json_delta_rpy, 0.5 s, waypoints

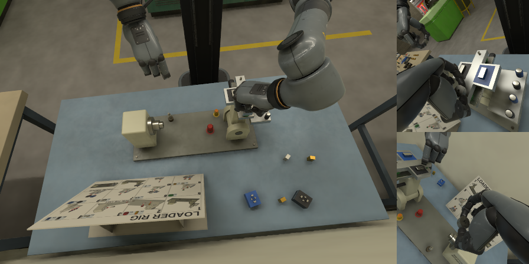R 496 -171 320, 0 0 -100, 97 26 0, 10, tips 17 28 108, 25 63 109, 6 45 64, -14 43 56. L 612 65 263, 0 -1 -100, 63 78 0, 9, tips 17 -28 108, 25 -62 109, 6 -45 64, -14 -43 57. Base. Camera 881 -76 752, -40 -1 -92, 10 99 -5

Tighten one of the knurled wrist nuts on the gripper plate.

{"right": {"position": {"x": -0.1, "y": -0.1, "z": 0.1}, "grip": 0.00, "thumb": {"thumb_x": 1.1, "thumb_y": 4.2, "thumb_z": -1.3}, "index": {"index_x": 0.1, "index_y": -5.9, "index_z": -2.7}, "middle": {"middle_x": 0.0, "middle_y": 0.1, "middle_z": 0.0}, "ring": {"ring_x": 0.2, "ring_y": -0.4, "ring_z": 0.4}}, "left": {"position": {"x": 0.1, "y": 0.2, "z": 1.1}, "rotation": {"roll": 0.7, "pitch": 0.2, "yaw": -20.0}, "grip": 0.00, "thumb": {"thumb_x": 0.5, "thumb_y": -3.9, "thumb_z": -1.2}, "index": {"index_x": 0.0, "index_y": 3.0, "index_z": -1.0}, "middle": {"middle_x": 0.0, "middle_y": 1.0, "middle_z": 2.9}, "ring": {"ring_x": 0.0, "ring_y": 1.0, "ring_z": 2.0}}}
